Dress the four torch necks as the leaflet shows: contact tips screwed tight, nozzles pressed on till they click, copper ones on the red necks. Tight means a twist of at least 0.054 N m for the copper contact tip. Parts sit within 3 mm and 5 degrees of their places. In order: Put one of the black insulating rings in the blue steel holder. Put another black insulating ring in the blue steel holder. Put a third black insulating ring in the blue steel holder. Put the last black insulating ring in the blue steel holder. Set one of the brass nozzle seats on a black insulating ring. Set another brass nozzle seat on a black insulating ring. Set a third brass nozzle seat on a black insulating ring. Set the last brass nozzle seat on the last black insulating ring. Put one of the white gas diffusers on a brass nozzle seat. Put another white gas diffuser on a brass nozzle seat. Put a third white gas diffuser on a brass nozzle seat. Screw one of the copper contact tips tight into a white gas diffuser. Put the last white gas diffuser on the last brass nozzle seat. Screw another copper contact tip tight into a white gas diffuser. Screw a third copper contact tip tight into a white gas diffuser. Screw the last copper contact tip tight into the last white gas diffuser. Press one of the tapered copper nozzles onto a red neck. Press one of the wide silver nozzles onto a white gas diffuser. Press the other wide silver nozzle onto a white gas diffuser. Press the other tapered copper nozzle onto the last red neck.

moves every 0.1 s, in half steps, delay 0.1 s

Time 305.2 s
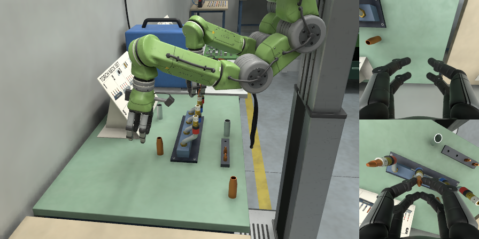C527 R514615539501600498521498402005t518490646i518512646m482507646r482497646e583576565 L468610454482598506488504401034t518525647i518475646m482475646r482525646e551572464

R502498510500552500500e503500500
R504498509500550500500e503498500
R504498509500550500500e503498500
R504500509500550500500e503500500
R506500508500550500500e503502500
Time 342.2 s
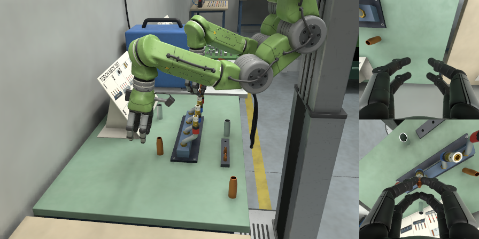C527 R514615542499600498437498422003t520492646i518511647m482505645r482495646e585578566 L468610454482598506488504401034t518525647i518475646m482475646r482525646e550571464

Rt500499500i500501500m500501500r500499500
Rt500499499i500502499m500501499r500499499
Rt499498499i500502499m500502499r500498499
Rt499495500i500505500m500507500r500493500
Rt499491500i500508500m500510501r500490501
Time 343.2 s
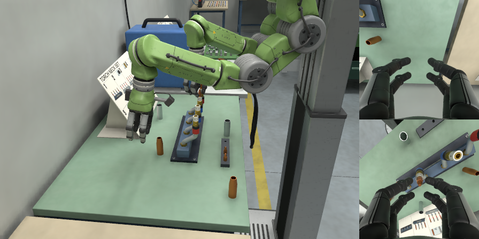C527 R514615543499600498438498422023t518481646i518520647m482518647r482481646e584578566 L468610454482598506488503401034t518525647i518475646m482475646r482525646e550571464

R500498500500484500500i500499500m500501500
R499498498500478500500
R500498497500472500500
R500498497500470500500
R499498496500468500500
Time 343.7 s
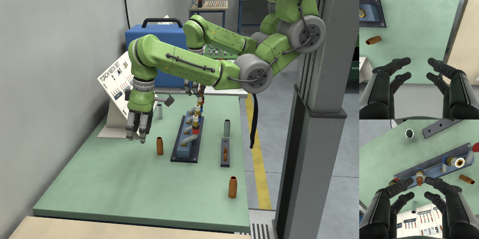C527 R514615542500600498456499410022t518481646i518519647m482519646r482481646e584576566 L468610454482598506488503401034t518525647i518475646m482475646r482525646e550572464

R499500496500468500500
R499498496498472501500
R499498496498476501500
R502500499500482500500
R504500499500488500500
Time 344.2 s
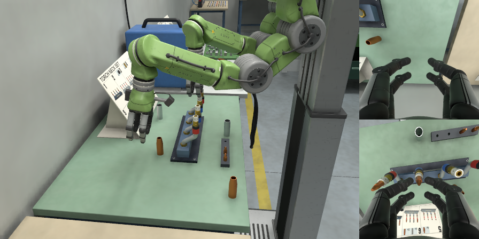C527 R513615541500600498480498402022t518481646i518519647m482519646r482481646e583575565 L468610454482598506488503401034t518525647i518475646m482475646r482525646e550571464

hold
R502498499501498502500
hold
R501500502500500500500
R501500502
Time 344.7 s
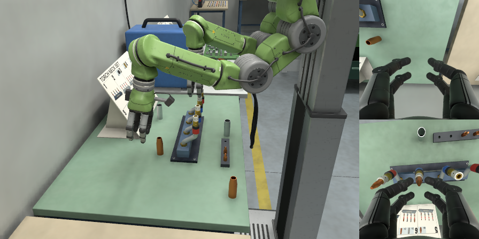C527 R513615540500600498483498402022t518481646i518519647m482519646r482481646e583575565 L468610454482598506488503401034t518525647i518475646m482475646r482525646e550571464

hold
hold
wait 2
R501498502t500502500i500497500m500498500r500502500
Rt500504500i500495500m500495500r500504500
Ri500495500r500504500
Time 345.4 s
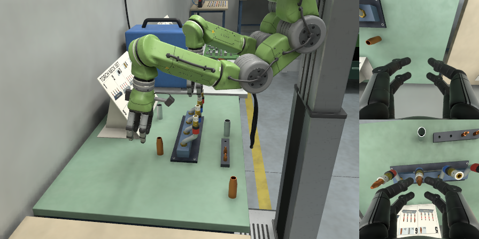C527 R513615541500600498482498402018t518483646i518517647m482517646r482483646e583575565 L468610454482598506488503401034t518525647i518475646m482475646r482525646e550571464

Rt500504500i500495500m500495500r500504500
Rt500504500i500495500m500495500r500504500
Rt500504500i500497499m500495500r500504500
Rt500504500i500500499m500495500r500504500
Rt500499500m500495500r500505500
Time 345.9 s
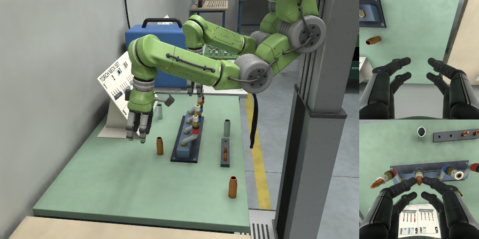C527 R513615540500600498482498402009t518488646i518514647m482510647r482488646e583575565 L468610454482598506488503401034t518525647i518475646m482475646r482525646e551571464

Rm500495500r500505500
Rm500495500r500505500
Rr500505500
Rt500512495i500482492m500483491r500516491
Rt500524487i500466480m500468477r500532478
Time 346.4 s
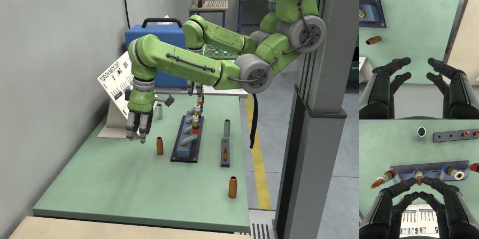C527 R513615541500600498482498402009t518489646i518513646m482506647r482494647e583575565 L468610454482598506488503401034t518525647i518475646m482475646r482525646e550571464

Rt500531480i500457469m500458464r500541465
Rt500529481m500459466r500540467
R503498500500502500500i500458470
R503498500500506500500
R502498503500512500500
R502498503500516500500
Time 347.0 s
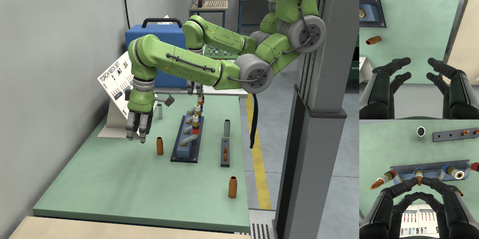C527 R513615541500600498479498402004t518491645i518511645m482504645r482495645e583576565 L468610454482598506488503401034t518525647i518475646m482475646r482525646e551571464

R505498504500518500500
R505498504500520500500
R503498505500522500500
R504498502500522500500
R504498502500520500500
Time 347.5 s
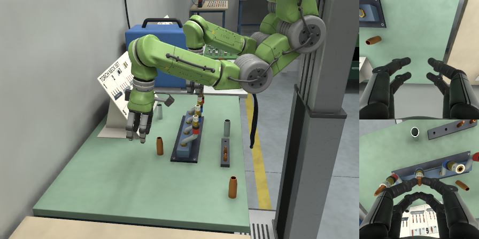C527 R513615542500600498461498408004t517491645i518511645m482504645r482495645e584577566 L468610454482598506488504401034t518525647i518475646m482475646r482525646e551571464

R504498502500516500500
R502498503500512500500
R502500503500510500500
hold
hold
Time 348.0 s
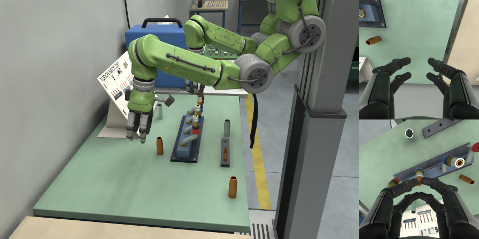C527 R514615542499600498450498413004t516491644i518511645m482504645r482495645e584577566 L468610454482598506488504401034t518525647i518475646m482475646r482525646e550571464

Rt502522488i499467480m500467477r500532478
Rt501508497i500487495m500487494r500512494
Rt500499500i500500501m500501500r500500501
Rt500499500i500501500r500499500
Rt500498499i500501499m500501499r500499499
R503500500t500498499i500501499m500501499r500498499
Rt500494500i500505500m500506500r500493500
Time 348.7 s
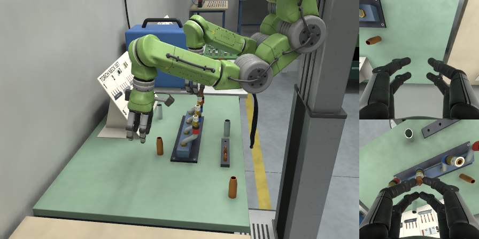C527 R513615542500600498450498413010t516488645i518514646m482507646r482492646e584577566 L468610454482598506488503401034t518525647i518475646m482475646r482525646e550572464

Rt501491502i500509501m500513501r500488501
Rt502493502m500513501
Ri500504501r500492501
Ri500500501
Ri500499500
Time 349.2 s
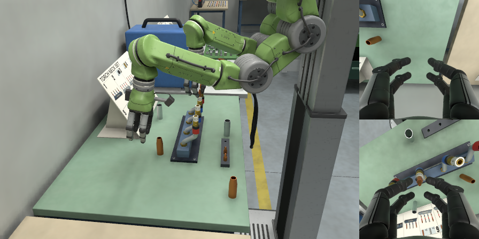C527 R514615542500600498450498413026t518480646i518522647m482520646r482480646e584577566 L468610454482598506488503401034t518525647i518475646m482475646r482525646e550571464

hold
hold
R503488500 L505498497498498501500
R503478500 L505498494500496500500
R502470503 L505496489500496500500
R502466503500496500500 L505496487500494500500
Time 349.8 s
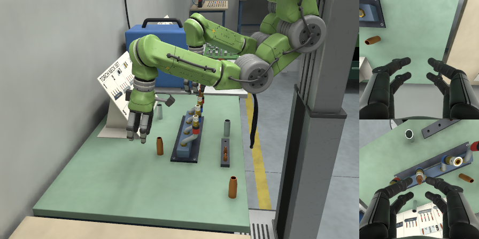C527 R514612542499600498450498413025t518480646i518521647m482521647r482480647e584575565 L468610453482598505490503401034t518525647i518475646m482475646r482525646e551572464

R502460499500476500500 L509498484500494500500
R504458492500456500500 L509498482500492500500
R510468483500444500500 L510496479500490500500
R517480476500438500500 L510496479499488498500
R518490470500436500500 L510500476499486498500
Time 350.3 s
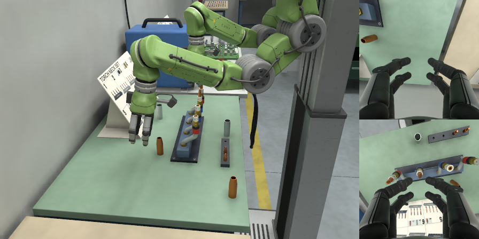C527 R515603540500600498482498402025t518480646i518521647m482521647r482479647e584567566 L470610448482598504497503400034t518525647i518475646m482475646r482525646e552571463

R519496467500436500500 L509500472500484500500
R518498470500438500500 L511498470500484500500
R519500475500438500500 L512498472499482498500
R517502476500436500500 L513500474499482498500
R516500474500436500500 L513500476500482497500
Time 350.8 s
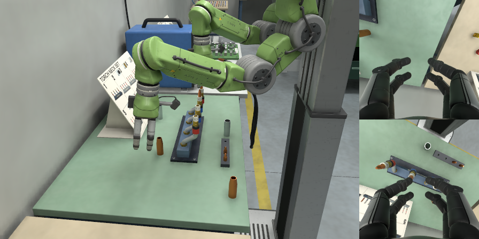C527 R520602532501600499541499409025t518480646i518521647m482521647r482479647e585564567 L473610441483598501513503401034t518525647i518475646m482475646r482525646e552572462

R514498475499438498500 L513500476500482497500
R516496477499438498500 L510498476499482498500
R516498477498438501500 L510498476500482500500
R516502477498436501500 L511498478500482500500
R516502477500436500500e498500501 L511498478499482498500
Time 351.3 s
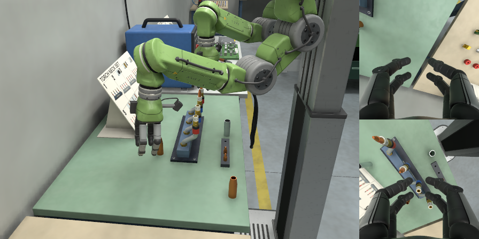C527 R525602526502600500586498448025t518480646i518521647m482521647r482479647e585562568 L475610434484599499530504405034t518525647i518475646m482475646r482525646e552572461

R516500477500438500500e494504499 L511500478500482497500
R514498478500438500500e496504498 L511500478500482497500
R512498479499438498500e497498500 L512498479499482498500
R513498481499436498500e497500500 L511496480500482500500
R515498483498436501500 L511498478502482499500
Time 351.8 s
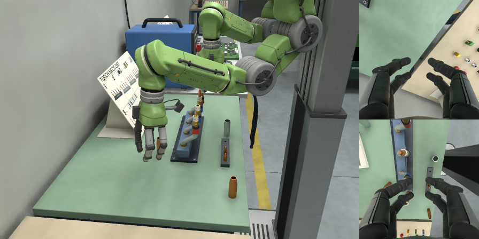C527 R528602520502600501600498506025t518480646i518521647m482521647r482479647e584562567 L477610428486599496546503411034t518525647i518475646m482475646r482525646e552572460

R515498483498438501500 L513498476502482499500
R515498480500438500500e496502498 L513498476499482498500
R514500478500438500500e492504496 L510500476499482498500
R512500479500438500500e494502495 L507498475502482499500
R512498479500438500500e495498496 L509498474502482499500
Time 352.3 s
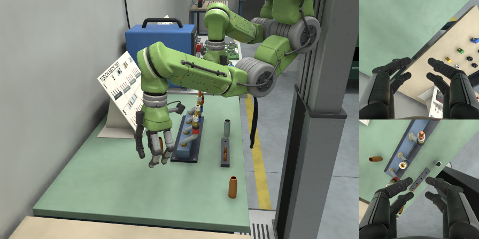C527 R531602515501600502579498561025t518480646i518521647m482521647r482479647e582562567 L480610421488599495560503420034t518525647i518475646m482475646r482525646e550572458

R512498479499436498500e494500495 L510500476499482498500
R512500479497436500500e494502495 L510498476499484498500
R515504480498438501500e496500498 L510498476500484500500
R515504480500438500500e495500496 L510498479500486500500
R514504478500436500500e493506493 L512498482502488499500e498498497
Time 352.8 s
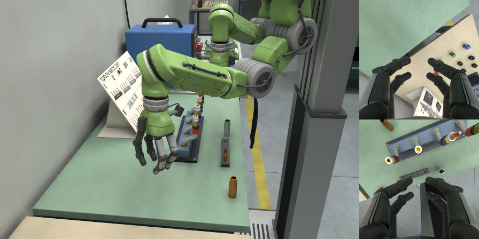C527 R534603509500600502530498595025t518480646i518521647m482521647r482479647e581562565 L482610414490599494572503431034t518525647i518475646m482475646r482525646e549572455

R514506478500436500500 L512498482502490499500e498492494
R513508481498438501500 L509498482500490500500
R513512481497438500500 L507498483500492500500
R512516482499438498500e495508493 L507500485500494500500
R509516482500438500500e494514492 L506498488500496500500e498502497
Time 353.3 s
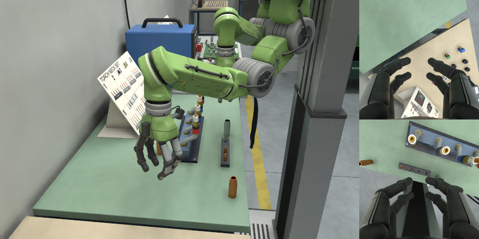C527 R537605503499600502471498596025t518480646i518521647m482521647r482479647e580562563 L484610409491599494578503438034t518525647i518475646m482475646r482525646e548571454

R510520483498436501500 L506498491500496500500e499496496
R510526486498436501500 L505498494e499496498
R509530489500436500500 L505498494500498500500
R506532491500438500500
R505534494497438500500
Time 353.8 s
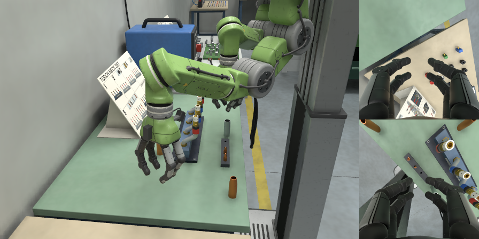C527 R538612499498600502422498562025t518480646i518521647m482521647r482479647e579564562 L485610406491599494580503440034t518525647i518475646m482475646r482525646e548571453

R503540498497438500500
R504546502500440500500
R504554502498458501500
R503562500498478501500
R502564499
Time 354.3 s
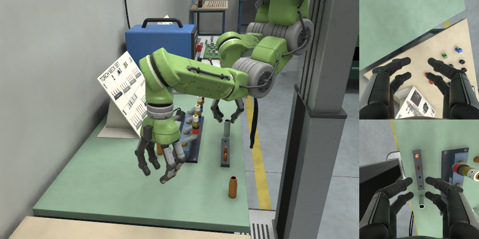C527 R538626497498600500402498518025t518480646i518521647m482521647r482479647e579568563 L485610406491599494580503440034t518525647i518475646m482475646r482525646e548571453

R502562499498498501500
R503558500
R502554503
R503548505
R501540504
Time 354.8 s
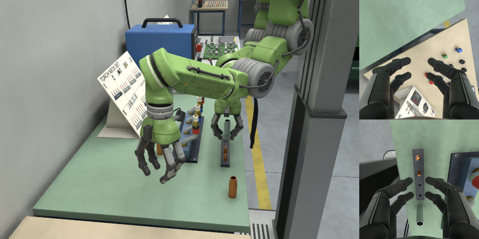C527 R538642497498600500401498515025t518480646i518521647m482521647r482479647e579573562 L485610406491599494580503440034t518525647i518475646m482475646r482525646e548571453

R502534503
R501530502
R502526503
R502522503
R501514502
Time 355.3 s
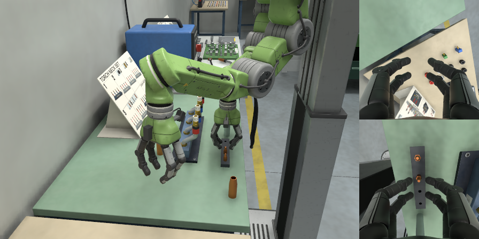C527 R538651497498600500401498516025t518480646i518521647m482521647r482479647e579575562 L485610406491599494580503440034t518525647i518475646m482475646r482525646e548571453

R503508500
hold
hold
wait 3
L502496503
hold
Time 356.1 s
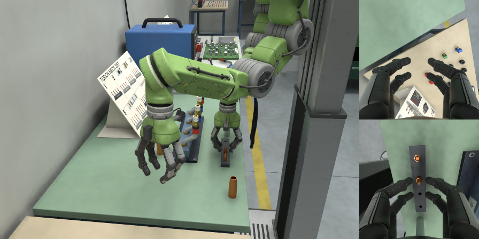C527 R539652497498600500401498516025t518480646i518521647m482521647r482479647e579576562 L485610406491599494580503440034t518525647i518475646m482475646r482525646e548571453

hold
hold
R504504502
R504508502
R504508502 L504498502
hold
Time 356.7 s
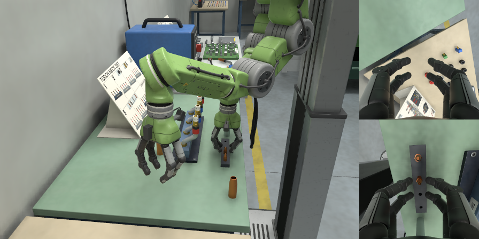C527 R539654497498600500401498516025t518480646i518521647m482521647r482479647e579576562 L485610406491599494580503440034t518525647i518475646m482475646r482525646e548571453

R501502502
Rt500502500i500497500m500497500r500503500
Rt500505500i500495500m500495500r500505500
Ri500495500r500505500
Rt500505500i500495500m500495500r500505500
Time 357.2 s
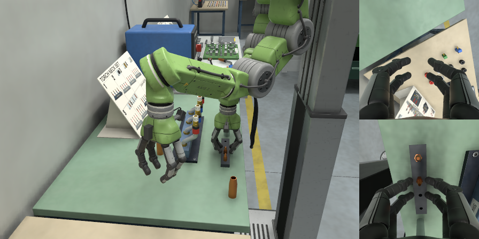C527 R539654497498600500401498516019t518483646i518518647m482518647r482482647e579576562 L485610406491599494580503440034t518525647i518475646m482475646r482525646e548571453

Rt500505500i500495500m500495500r500505500
Rt500505500i500495500m500495500r500505500
Rt500505500i500495500m500495500r500505500
Rt500502500i500499500m500495500r500505500
Rt500499500m500495500r500505500
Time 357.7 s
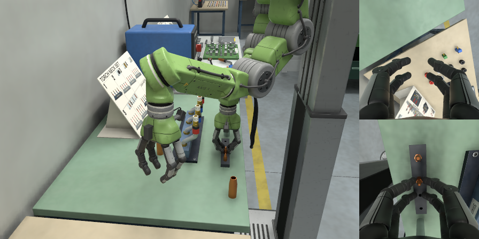C527 R539654497498600500401498516009t518488647i518513647m482511647r482489647e579576562 L485610406491599494580503440034t518525647i518475646m482475646r482525646e548571453

Rm500495500r500505500
Rt500502499i500497499m500499499r500501499
Rt500506498i500492497m500495497r500505497
Rt500510497i500487495m500491495r500510495
Rt500511495i500485493m500488494r500512494
Rt500510496i500485494m500489495
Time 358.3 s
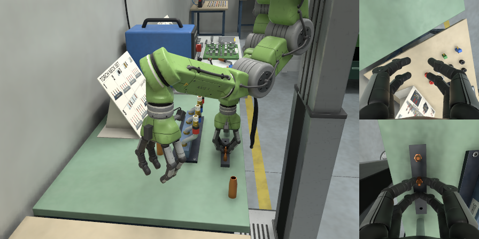C527 R539654497498600500401498516006t518490647i518512647m482506645r482495645e579576562 L485610406491599494580503440034t518525647i518475646m482475646r482525646e548571453

hold
hold
R501492502
R501482502
R504474502
R504466502
